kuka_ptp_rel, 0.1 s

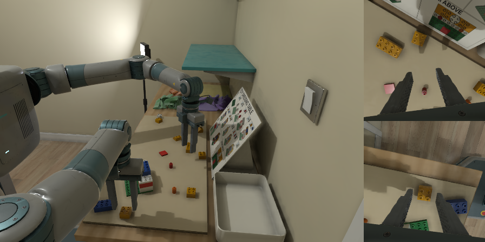R joints 91 35 -95 123 -92 86 0, 487 -121 834, 0 0 -100, -100 3 0, 52. L joints 95 28 -96 81 -84 87 -95, 695 162 876, -1 0 -100, 54 -84 0, 51. Torso joints 603. Base. Camera 658 -642 1384, 1 90 -44, 100 0 2

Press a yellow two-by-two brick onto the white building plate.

L: PTP_REL {A1 -0.89, A2 -0.67, A3 0.09, A4 -4.06, A5 -0.41, A6 -0.26, A7 -9.87}
